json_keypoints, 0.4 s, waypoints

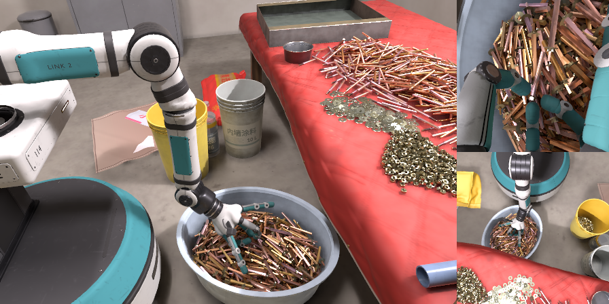R 602 15 125, 69 -23 -69, -51 53 -68, 19, tips 0 -18 133, 110 -36 132, 11 15 132, -11 14 132, -109 -36 132. Camera 505 -595 928, 5 79 -60, 99 -11 -7
{"arm": {"points": [519.1, 42.9, 207.3, 611.6, 4.5, 138.2, 591.6, 25.3, 111.2], "thumb": [0.0, -17.6, 132.8], "index": [109.7, -35.8, 132.0], "middle": [10.6, 14.8, 132.4], "ring": [-10.5, 13.9, 132.3], "little": [-109.3, -35.6, 132.2]}}

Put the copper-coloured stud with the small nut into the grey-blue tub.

{"arm": {"points": [509.4, 45.8, 247.8, 607.3, 1.2, 186.2, 576.1, 34.5, 143.9], "thumb": [0.0, -30.1, 132.8], "index": [112.7, -36.8, 129.0], "middle": [18.1, 25.3, 132.4], "ring": [-17.8, 24.7, 132.7], "little": [-112.2, -35.9, 129.6]}}
